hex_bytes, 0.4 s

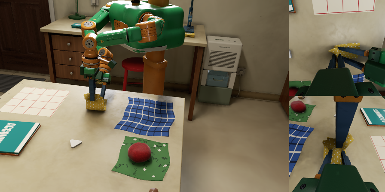R -177 567 939, -11 70 -70, -99 1 17, 29. L -182 520 922, -2 100 0, 7 0 100, 6. Camera 583, 2 48 88, 100 -5 0

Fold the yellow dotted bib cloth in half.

801800805800800800A4D7F387A7EE800800800F30
